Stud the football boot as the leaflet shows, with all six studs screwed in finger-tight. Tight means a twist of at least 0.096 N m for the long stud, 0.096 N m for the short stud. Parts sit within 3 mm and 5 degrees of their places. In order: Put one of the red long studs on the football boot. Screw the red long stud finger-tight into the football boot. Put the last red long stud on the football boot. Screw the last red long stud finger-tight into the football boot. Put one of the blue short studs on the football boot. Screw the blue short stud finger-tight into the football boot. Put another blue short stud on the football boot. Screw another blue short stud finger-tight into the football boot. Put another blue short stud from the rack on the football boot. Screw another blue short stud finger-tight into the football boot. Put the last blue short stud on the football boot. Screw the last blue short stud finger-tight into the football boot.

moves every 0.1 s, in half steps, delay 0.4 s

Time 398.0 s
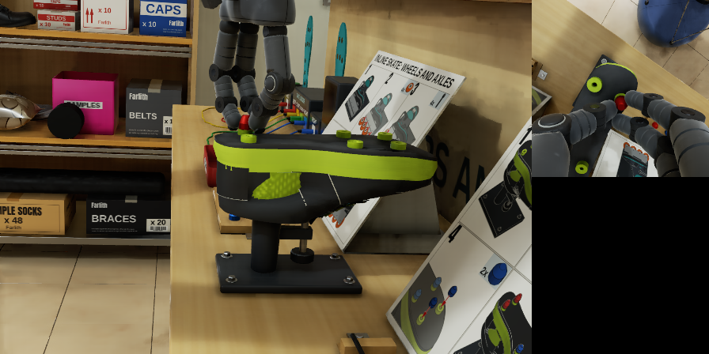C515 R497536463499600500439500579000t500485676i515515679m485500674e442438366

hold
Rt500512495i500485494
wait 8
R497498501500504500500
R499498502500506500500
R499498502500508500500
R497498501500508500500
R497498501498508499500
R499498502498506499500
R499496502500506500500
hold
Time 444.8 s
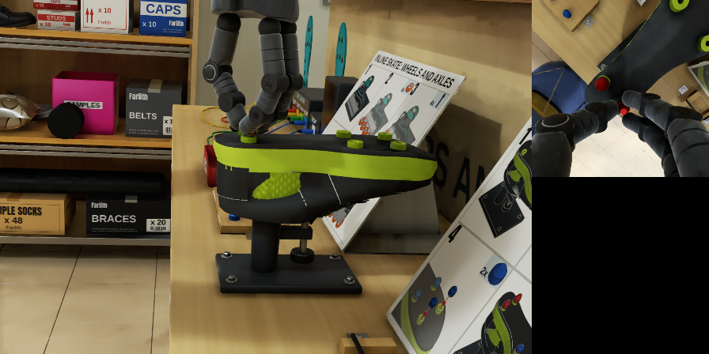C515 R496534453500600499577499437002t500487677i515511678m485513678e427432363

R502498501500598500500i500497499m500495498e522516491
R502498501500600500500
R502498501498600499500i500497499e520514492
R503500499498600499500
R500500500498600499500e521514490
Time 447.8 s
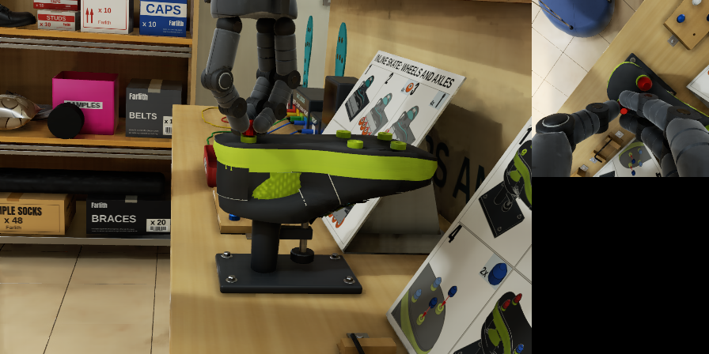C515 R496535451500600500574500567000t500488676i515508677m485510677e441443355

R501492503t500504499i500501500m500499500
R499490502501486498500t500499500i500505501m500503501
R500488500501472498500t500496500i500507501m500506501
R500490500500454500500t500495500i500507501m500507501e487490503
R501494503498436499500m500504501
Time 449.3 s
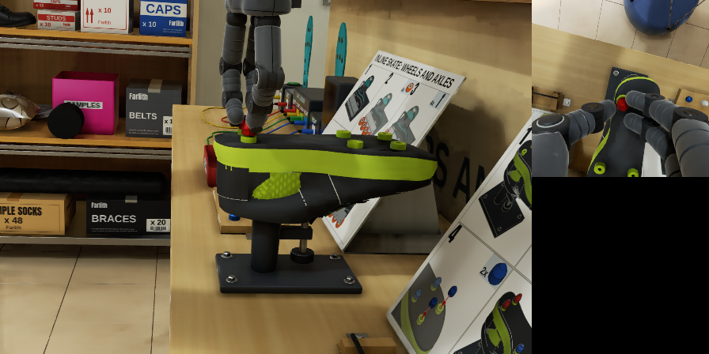C515 R497533451500600500461500592010t500483677i515516678m485516678e435438358

R499498506501400498500
R497498505500400500500e480486513
R498498504500402500500
R497496505500402500500e479486514
R497498505500400500500
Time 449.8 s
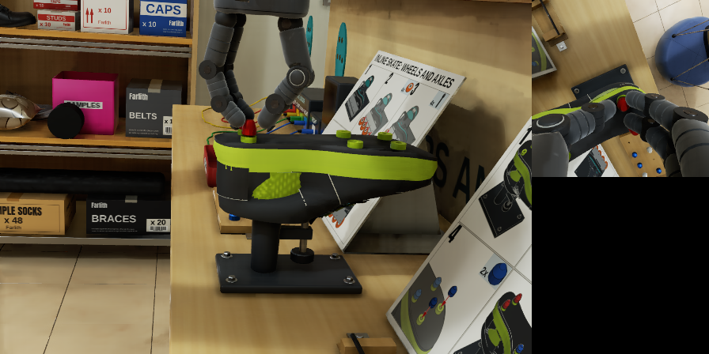C515 R498533452500600500403500525010t500483677i515516678m485516678e430434362

R496496504500398500500e478484513
R496498504500396500500
R496498504501398498500e475484514
R496498504501400498500
R493496501500398500500
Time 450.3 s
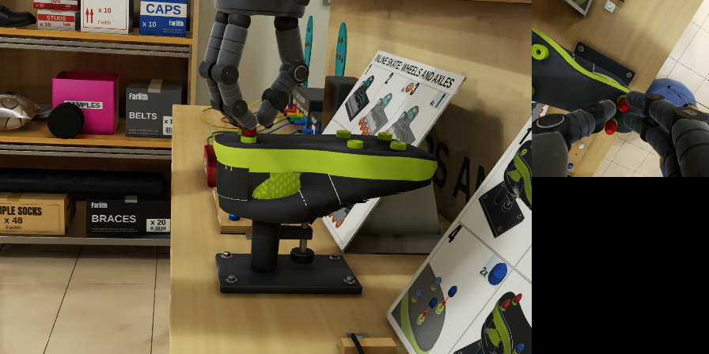C515 R498533453499600499421499438010t500483677i515516678m485516678e425430366

R493496501500396500500e474486516
R493498501500396500500
R493498501500400500500
R496498500500412500500e510508485
R496498498500430500500e537526462
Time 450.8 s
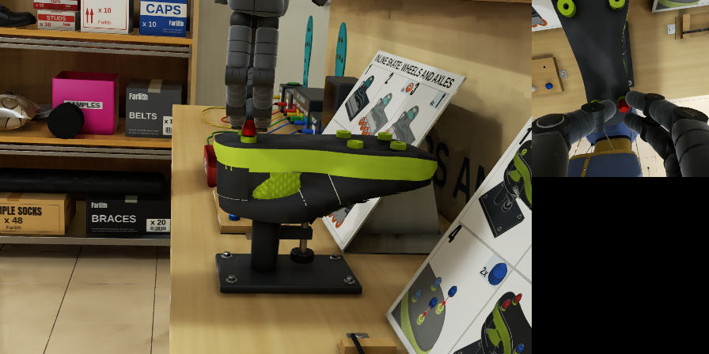C515 R497533453500600499503499400010t500483677i515516678m485516678e418425371

R499502497502450501500e545530460
R497504501500466500500e537524471
R496504503e531520482
R496504503
R499502502499500502500e515510492
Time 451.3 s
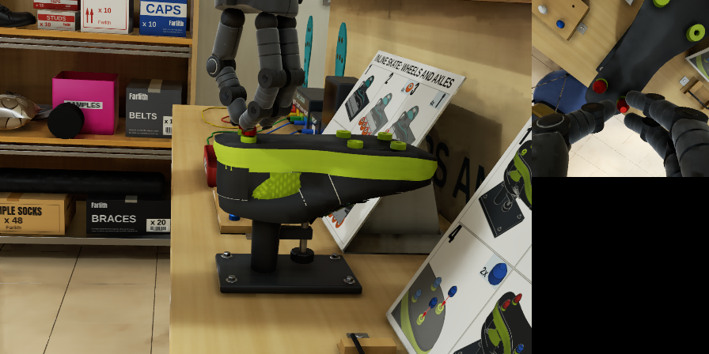C515 R497533453500600500573500431010t500483677i515516678m485516678e417425370

hold
hold
hold
hold
Rt500502500i500498500m500499500
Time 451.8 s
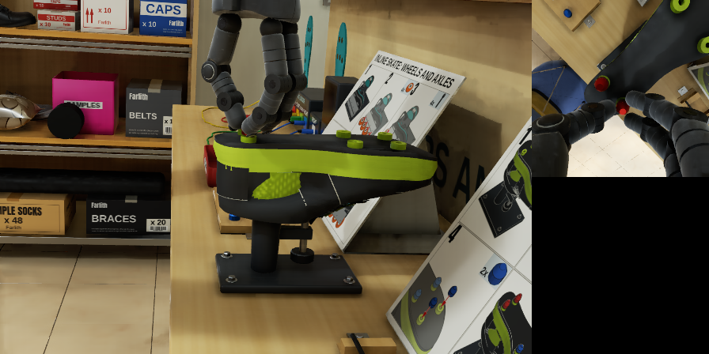C515 R497535453500600500580500440010t500483677i515516678m485516678e423429366

Rt500505500i500495500m500496500
hold
Rt500499500i500495500m500495500
Rt500499500i500495500m500499500
R497498501500510500500t500503499i500499499e515512487
R496498503500522500500t500507498i500498499m500497499e532524476
R498498504500540500500t500508497i500498498m500496498e548534470
R498498504500556500500t500506498
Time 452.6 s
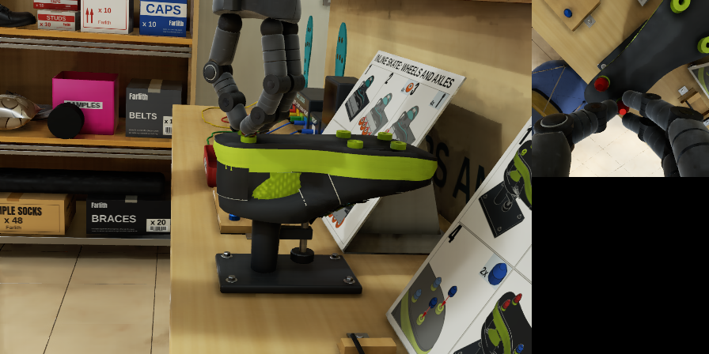C515 R497535453500600500580500440004t500485677i515511678m485513678e424430366

R501498503498574499500i500497499
R501498503498590499500t500506498i500497499m500496499
R501498503500598500500
R502498501500600500500e521516490
R502498501500598500500t500506498i500497499
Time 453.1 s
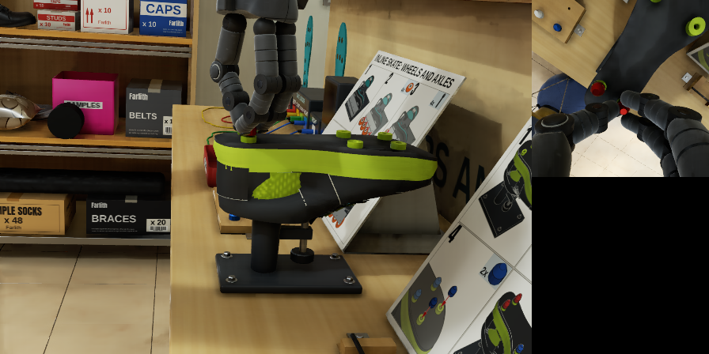C515 R497535453500600500561500420000t500487676i515509677m485511678e431435361

R502498501498598499500i500497499e517514493
R503500499498600499500m500496499
R500500500498600499500e518514491
R501500498500600500500
R501500498500600500500e516516490
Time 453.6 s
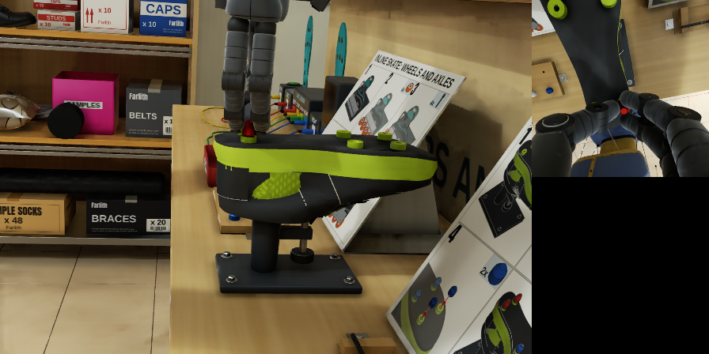C515 R497535453500600500478500402000t500488676i515509677m485511678e437439359

R499500497500600500500
R496498498498598499500e513514491
R496500498498600499500
R496500498500600500500e513514491
R496500500500600500500
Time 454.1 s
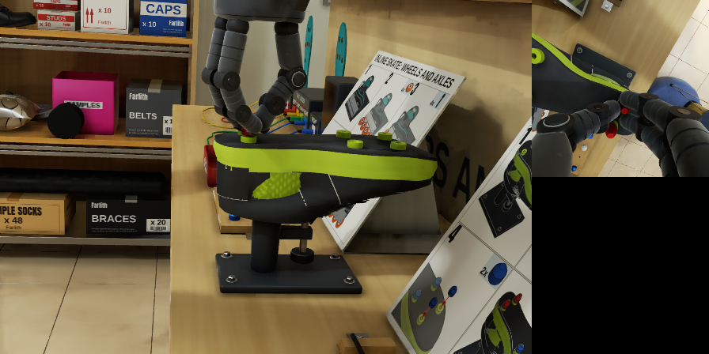C515 R498535452500600500409500458000t500489676i515509677m485510678e441443357

R496500500500600500500e513514491
R496500500500598500500t500507497i500496499m500496498
R495500502500596500500e511512492
R495500502500592500500e488492501
R496500503500594500500e485488504
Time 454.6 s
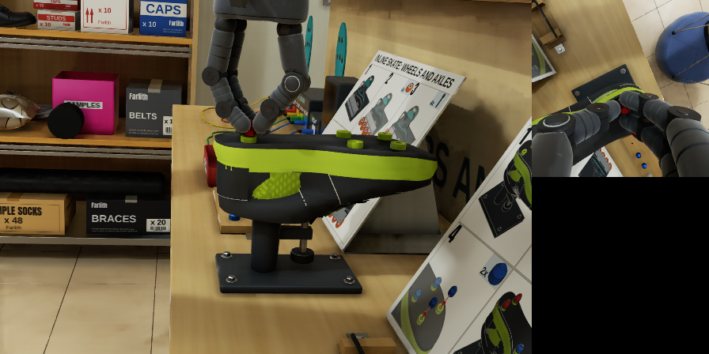C515 R498535451500600500411500546000t500489676i515508677m485510678e444446354

R496500503500596500500
R496498503500598500500e511512492
R496498503500600500500
R496500504499594497500e497500496
R497500505501582498500e472478506
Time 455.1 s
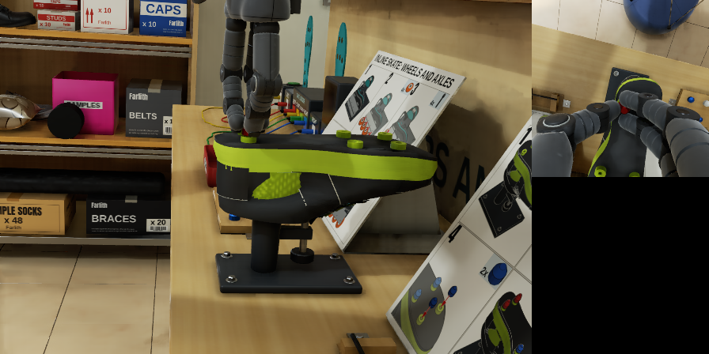C515 R497535451500600500479500598000t500488676i515507677m485508677e444446354

R498498504500566500500e471478508
R498498504500548500500
R498498504501530498500
R499498502501514498500
hold
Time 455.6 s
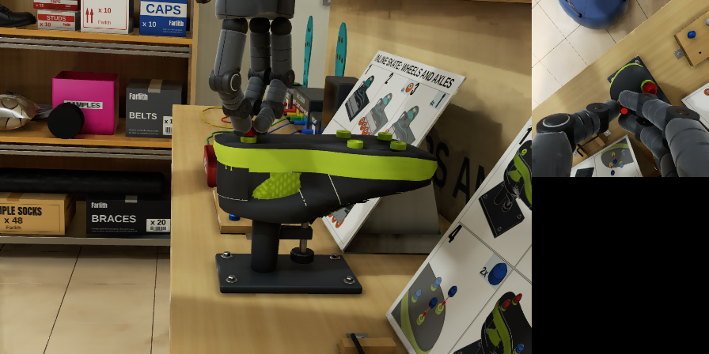C515 R496535451500600500559500580000t500488676i515507677m485508677e443445354

R501498503
hold
Rt500506498i500498499m500499500
R499494502t500502499i500502500m500502501
R499490502500492500500t500497500i500506501m500506501
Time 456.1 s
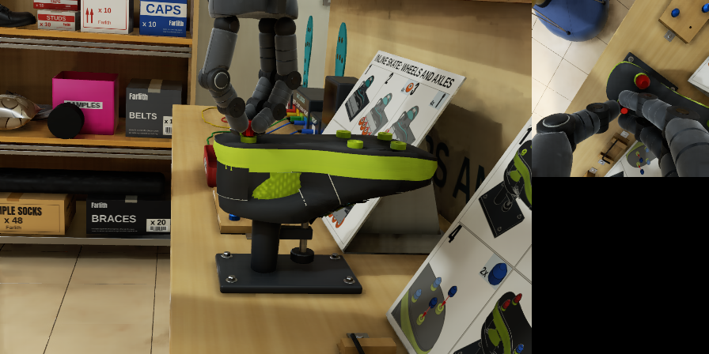C515 R496535451500600500578500563000t500488676i515507677m485508677e442444354

R501488503500480500500t500495500i500508501m500507501
R501488503498464499500t500494500i500508501m500507501e488488505
R499494502498448499500t500497500m500504500
R497496501500430500500i500502500m500501500e488492501
R500498500500414500500
R502498501500404500500i500499500e485490504
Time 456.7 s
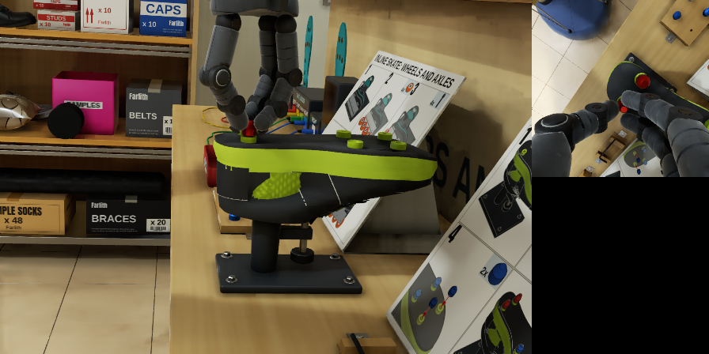C515 R496534451500600500574500567003t500486676i515512678m485512678e441444355

R501498503500402500500
R501498503500400500500e484488505
R503498504500400500500
R503498504500400500500e485488508
R501498503500400500500
